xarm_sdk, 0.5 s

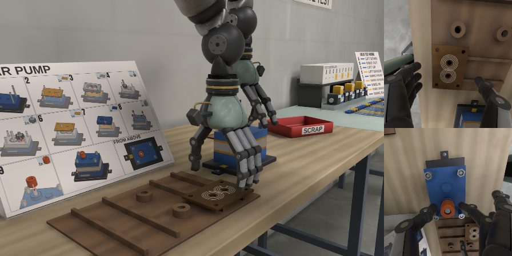R 446 19 123, 0 0 -100, -100 1 0, 41, tips 0 -30 145, 23 88 139, 0 28 147, -23 89 139. L 343 230 66, 0 0 -100, 100 -1 0, 108, tips 0 64 145, 23 -61 147, 0 -62 147, -23 -61 147. Base. Camera -32 737 287, 65 -73 -21, -75 -66 -1
right.set_servo_cartesian([445.5, 19.1, 123.3, -180.0, 0.1, -90.7])
right.set_gripper_position(277)
right.move_thumb(0.0, -30.5, 145.0)
right.move_index(23.0, 88.3, 139.3)
right.move_middle(0.0, 28.3, 146.7)
right.move_ring(-23.0, 89.4, 139.1)
left.set_servo_cartesian([343.2, 229.5, 66.0, 179.8, -0.3, 89.5])
left.set_gripper_position(727)
left.move_thumb(0.0, 64.0, 145.3)
left.move_index(23.0, -60.7, 146.7)
left.move_middle(0.0, -61.6, 147.0)
left.move_ring(-23.0, -61.0, 146.9)
base.move(0.0, 0.0, 0.0)

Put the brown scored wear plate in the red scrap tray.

right.set_servo_cartesian([446.0, 19.6, 134.7, -180.0, 0.1, -90.7])
right.set_gripper_position(309)
right.move_thumb(0.0, -32.5, 145.0)
right.move_index(23.0, 102.0, 129.5)
right.move_middle(0.0, 31.1, 146.7)
right.move_ring(-23.0, 101.7, 130.2)
left.set_servo_cartesian([343.3, 229.4, 66.0, 179.8, -0.3, 89.5])
left.set_gripper_position(688)
left.move_thumb(0.0, 61.6, 144.5)
left.move_index(23.0, -59.7, 146.5)
left.move_middle(0.0, -60.1, 146.6)
left.move_ring(-23.0, -59.7, 146.6)
